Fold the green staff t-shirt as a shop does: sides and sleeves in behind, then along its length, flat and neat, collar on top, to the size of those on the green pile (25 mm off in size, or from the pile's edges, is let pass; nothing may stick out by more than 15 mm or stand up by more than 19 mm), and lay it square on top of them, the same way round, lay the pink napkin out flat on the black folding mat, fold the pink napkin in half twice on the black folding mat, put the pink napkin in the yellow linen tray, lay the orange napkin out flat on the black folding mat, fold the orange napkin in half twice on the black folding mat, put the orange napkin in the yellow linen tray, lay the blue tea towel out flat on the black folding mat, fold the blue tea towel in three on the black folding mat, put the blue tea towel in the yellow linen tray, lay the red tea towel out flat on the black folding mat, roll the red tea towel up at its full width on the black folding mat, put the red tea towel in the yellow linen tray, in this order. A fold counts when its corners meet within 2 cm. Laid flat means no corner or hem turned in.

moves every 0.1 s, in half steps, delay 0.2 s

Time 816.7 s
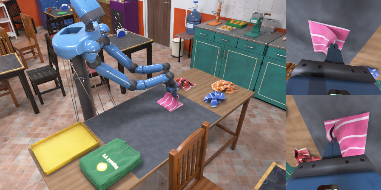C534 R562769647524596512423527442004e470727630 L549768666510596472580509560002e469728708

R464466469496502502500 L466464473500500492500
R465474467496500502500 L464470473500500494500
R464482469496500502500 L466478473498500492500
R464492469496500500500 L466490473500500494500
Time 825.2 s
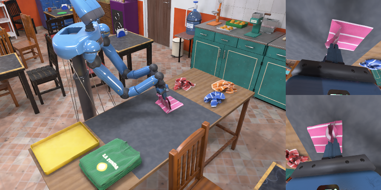C534 R538762627523597505422521441004e454742623 L526761647522593471580500560002e452740701

R544522531506498500500 L539520533502500510500
R555528539506498498500 L551528545500500510500
R557530543506500498500 L553532549500498508500
R553528541506500498500 L549530547502498508500
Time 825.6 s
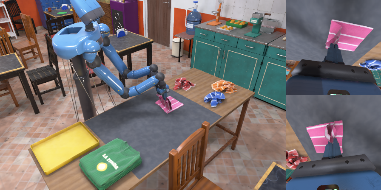C534 R541764629522597506422521441004e456741623 L529763649519594472580501560002e454739702

R545526535506498498500 L543530541502500510500
R540526529504498498500 L539530533502500512500
R534526525504500498500 L534528529502500514500
R532524523504500498500 L526524526502500514500
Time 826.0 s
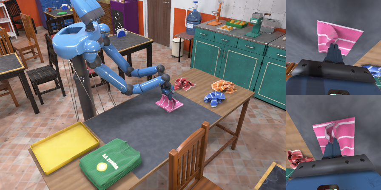C534 R553771638521597511422524442004e463735626 L540770658513595472580507560002e462734705

R526520518 L522520522500500510500
R518516512 L518518518
R512512510 L512514514500500502500
R508508506500500500500 L508510510
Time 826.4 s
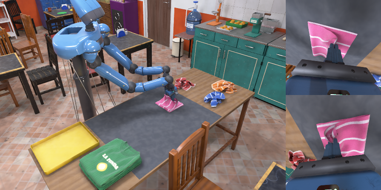C534 R559777643522597514423526442004e467730628 L547775663503596472579515559002e470726706

R506504502
L502502504
hold
hold
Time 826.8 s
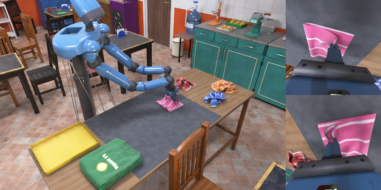C534 R561779645521597514423526442004e469728629 L549778665502596471579516559002e472725707

hold
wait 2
R502498498500500500514 L500500504500500500510
R502496500500500500524 L502500504500500500526
R506496502 L504500506
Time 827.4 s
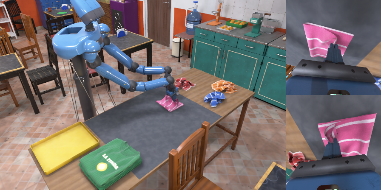C534 R561779645522597514423526442004e469728629 L549778665503596472579515559002e472724707

R508498502500500498540 L506502508502498500540
R510496506 L512500508500500500540
R512494510 L514500510500500500531
R514494512 L514502512
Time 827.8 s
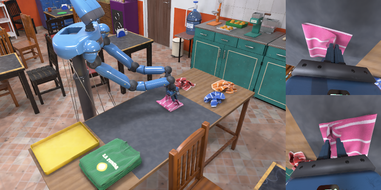C534 R563779646522597514423526442030e470727629 L550778666503596472579515560014e472724708

R512496512 L514504512
R512494510 L514500510
R510496508 L508498508
L504500504
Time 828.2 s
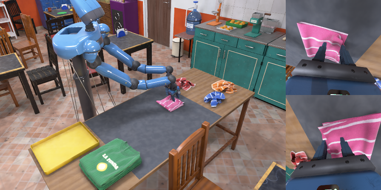C534 R566778648522597514423526442044e473723630 L553779669503596472579515559045e475721708

hold
hold
hold
hold
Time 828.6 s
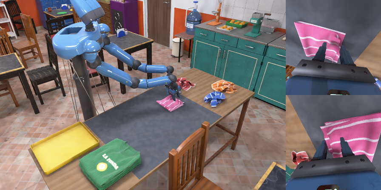C534 R567778649522596514423526442044e474721631 L555779670503596472579515560045e476719709

hold
L498498500
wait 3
B501502499
B503507493
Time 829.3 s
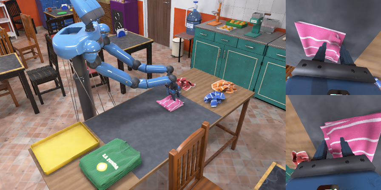C534 R567778649522596514423526442044e474721631 L555779670503596472579515560045e476719709

B507515484
B511522476
R502500504 B514529469
B517536461
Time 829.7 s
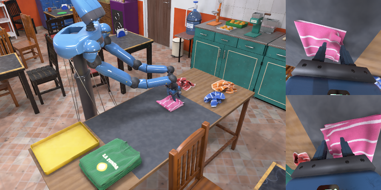C534 R568777647523596514421527445044e475721632 L556778668502596472581515557045e479719710

B521542454
B524548448
B526552443
B529555439
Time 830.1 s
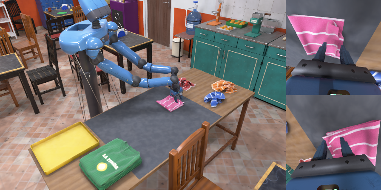C534 R572777640524596511415526455044e477722637 L563778663498596472587515546045e490719713

B530558436
B531560433
B532561432
B532561433
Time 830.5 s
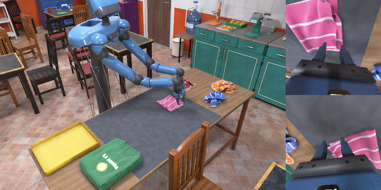C534 R576777629526596506408526473044e482722643 L572779653493596473595515529045e509719716

B531560434
B531558435
B529556438
B526552443
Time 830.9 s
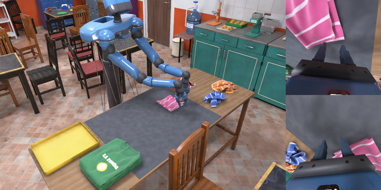C534 R578777616526596500404526492044e489722649 L579779640487596475598515508045e530719715

B524548447
B522543453
B518537459
B515530467
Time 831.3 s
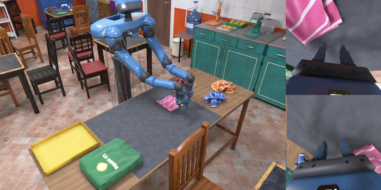C534 R578778605526596496404526509044e496722653 L582779629483596477598516491045e548719711

B511523475
B507516482
B503509490
hold
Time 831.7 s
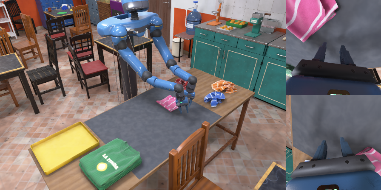C534 R577778599525597493405526518044e500721655 L584779622481596479597516482045e559719707

hold
hold
hold
hold
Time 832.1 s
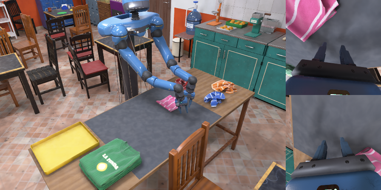C534 R576777599525596493405526519044e501721656 L583778622481596479597515481045e560719706

R500496506498492500504 L508494510498488508500
R498490514496486500500 L514486524496476516506
R496486524496482500500 L523480542496472520500
R495484532496482502500 L535476557496472520500
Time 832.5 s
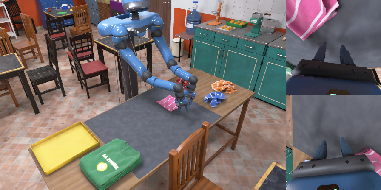C534 R576777599526596493405527515044e500722656 L585778623478595477597519487045e560720707

R495482538496482502500 L543476567496474518500
R493484544498482500500 L547478571496474518500
R493488546498484500500 L543482569496474520500
R495492548496484502500 L539488563496474520500
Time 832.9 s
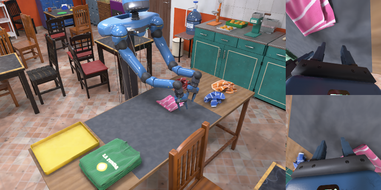C534 R575773607526596494403526501048e499727660 L593773636471590468594533507051e564730718

R497498558498480502500 L537494561498472520500
R499506572502478502500 L535500561500474520500
R499512588502476504500 L533506565498474520500
R498514596502476504500 L531508567498474520500
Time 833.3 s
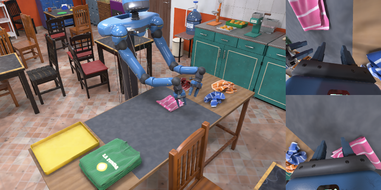C534 R574772619526596496404525487048e496733666 L602770650466585459585547525051e568736730

R500518594502476502500 L527510562498474520500
R503522586502478502500 L521512552498474522500
R503524566502478502500 L515510538498474522500
R503522544502478502500 L512506522500476518500
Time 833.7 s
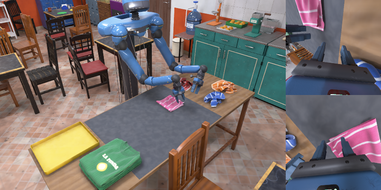C534 R575776639524597501408523470048e493740676 L608773664462578450570559540051e569741740

R502524520502486502500 L506502510500486510500
R502526504 L502500502500496504500
R502528500
R500526500
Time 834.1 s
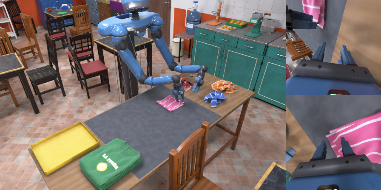C534 R575781648522597505412522459048e492742680 L610774668461573444557567548051e568744746

R500520500
R500514500
R500508502
hold
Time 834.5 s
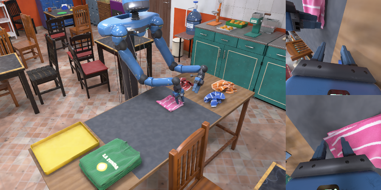C534 R576787648522597505412522459048e492742680 L611774668460573445557567548051e569744745

hold
R500498500500500500492
hold
hold
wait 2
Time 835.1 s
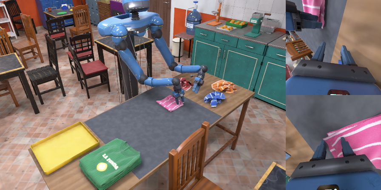C534 R576787648522597505412523459048e492742680 L611774668460573445557567548051e569744745

hold
R498500500500500500493
R496500498
R492500498500500500492
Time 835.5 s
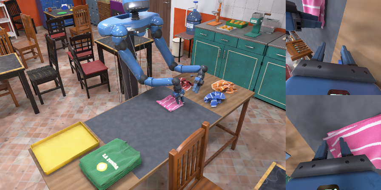C534 R576787648522597505412523459034e492742680 L611774668460573445557567548051e569744745

R492502496
R492502496500500500492
R492500496
R490500496500500500493
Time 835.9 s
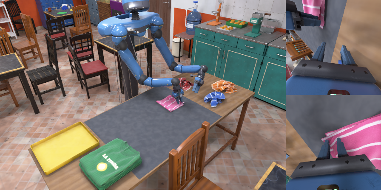C534 R574788647522597505412522459019e491743680 L611774668460573445557567548051e569744745

R492500496
R494502496500500500495
R494502496500500500495
R492502498
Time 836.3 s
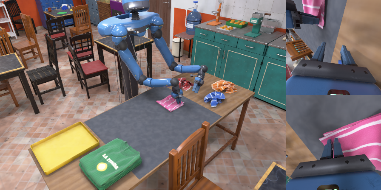C534 R572788646522597505412523459003e490744680 L611774668460573445557567548051e569744745

hold
R498500500
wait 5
R498500498 L498500500
hold
hold
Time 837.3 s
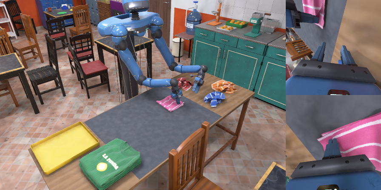C534 R571788646522597505412523459002e489744680 L611774668460573445557567548051e569744745

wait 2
R498494500
R494486500500502498500
R490476500500504498500
R486470500500504498500 L498498500
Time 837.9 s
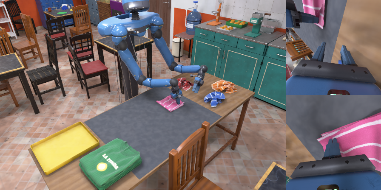C534 R571788645522597505412523459002e489744680 L610774668460573445557567548051e569744745

R484466500500504498500
R482466502500504498500
R478466502498504498500 L500500500
R472466502498504498500
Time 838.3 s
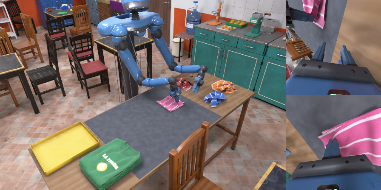C534 R568782645524597504411524461002e486746681 L610774668460573445557567548051e568744745

R470464502498506496500
R470466504498506496500
R474472504498504496500
R482482502498504498500
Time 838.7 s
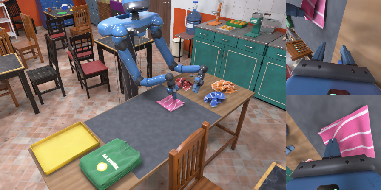C534 R562774646527596502410526464002e483748682 L610774668460573445557567548051e569744745

R490492500
R498496500500502500500
hold
hold
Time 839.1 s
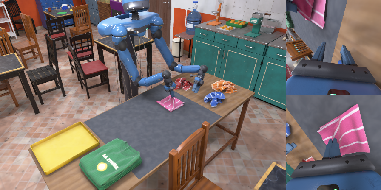C534 R558770646529596500410527466002e480749683 L610774668460573445557567548051e569744745

R498498498 L490494508502498494500
R494494496 L476488516504496486500
R490490496 L460484523504496484500
R488488494 L448480529504496484500
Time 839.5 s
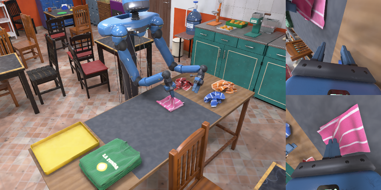C534 R558770646529596500410527467002e480749683 L610773669462574445558566549051e567745746

R488488492 L441482531506494484500
R490488490 L438488529506496486500
R490490490 L434494529506496486500
R490490490500500498500 L430500529506496484500
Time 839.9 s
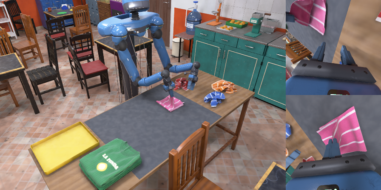C534 R556767644529596500410527467002e480749682 L599769675474580446563556554051e555751752

R490492492 L424504527506498482500
R490492494 L424502523506498482500
R492494494502500498500 L440502517506498482500
R496496496 L462504509506498484500
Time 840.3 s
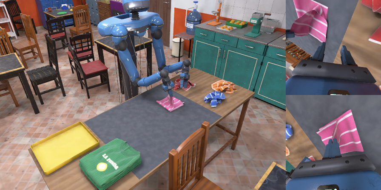C534 R554765642530595500410528467002e479749681 L584769681487585450568545558051e541757760

R498498498 L482504504504498490500
hold
hold
hold
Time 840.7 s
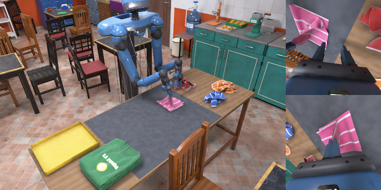C534 R553764641531595501410529467002e478749681 L574770684498588453572534561051e533758766

L498498500
R498500500
R488500506496506496500
R474502512492512494500
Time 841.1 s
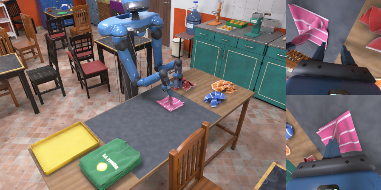C534 R553764641531595501410529467002e478749681 L574770684498588453572534561051e533758766

R464504517492514492500
R458506519492514492500
R460512517492512494500
R466518513494510496500
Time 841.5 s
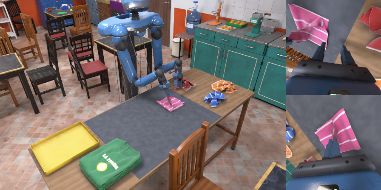C534 R547765644535593493409532473002e472753685 L574770684498588453572534561051e533758766

R470522514494510494500
R472526514494510494500
R476522510494508496500
R484514504494508496500
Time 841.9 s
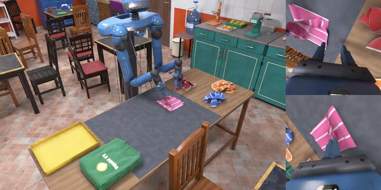C534 R539769647538591485409535479002e461757693 L574770684498588453572534561051e533758766

R492508502496506496500
hold
hold
hold
